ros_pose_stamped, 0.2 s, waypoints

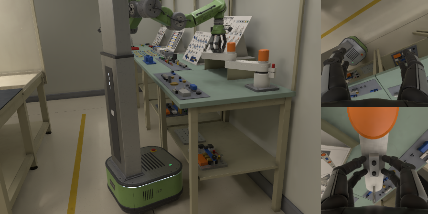R 469 -198 986, 0 0 -100, -93 -36 0, 34, tips 18 -26 146, 18 24 146, -18 24 146, -18 -26 146. L 22 538 992, 0 0 -100, 68 73 0, 126, tips 18 74 147, 18 -74 147, -18 -74 147, -18 74 147. Base. Camera -659 -1601 1196, 43 85 -30, 88 -46 -4
right_pose: {position: {x: 0.4691, y: -0.1985, z: 0.9855}, orientation: {x: -0.823, y: 0.568, z: 0.001, w: 0.001}}
right_gripper: {position: 0.0339}
right_thumb: {thumb_x: 0.0184, thumb_y: -0.0256, thumb_z: 0.1465}
right_index: {index_x: 0.0184, index_y: 0.0243, index_z: 0.1462}
right_middle: {middle_x: -0.0184, middle_y: 0.0240, middle_z: 0.1464}
right_ring: {ring_x: -0.0184, ring_y: -0.0258, ring_z: 0.1460}
left_pose: {position: {x: 0.0219, y: 0.5385, z: 0.9923}, orientation: {x: 0.368, y: 0.930, z: -0.001, w: 0.002}}
left_gripper: {position: 0.1261}
left_thumb: {thumb_x: 0.0184, thumb_y: 0.0740, thumb_z: 0.1466}
left_index: {index_x: 0.0184, index_y: -0.0741, index_z: 0.1465}
left_middle: {middle_x: -0.0184, middle_y: -0.0741, middle_z: 0.1465}
left_ring: {ring_x: -0.0184, ring_y: 0.0740, ring_z: 0.1466}
base: {forward: 0.0000, left: 0.0000, turn_left: 0.000}

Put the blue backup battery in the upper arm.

right_pose: {position: {x: 0.4690, y: -0.1984, z: 0.9858}, orientation: {x: -0.823, y: 0.568, z: 0.001, w: 0.001}}
right_gripper: {position: 0.0395}
right_thumb: {thumb_x: 0.0184, thumb_y: -0.0280, thumb_z: 0.1464}
right_index: {index_x: 0.0184, index_y: 0.0282, index_z: 0.1462}
right_middle: {middle_x: -0.0184, middle_y: 0.0276, middle_z: 0.1463}
right_ring: {ring_x: -0.0184, ring_y: -0.0288, ring_z: 0.1459}
left_pose: {position: {x: 0.0219, y: 0.5386, z: 0.9922}, orientation: {x: 0.368, y: 0.930, z: -0.001, w: 0.002}}
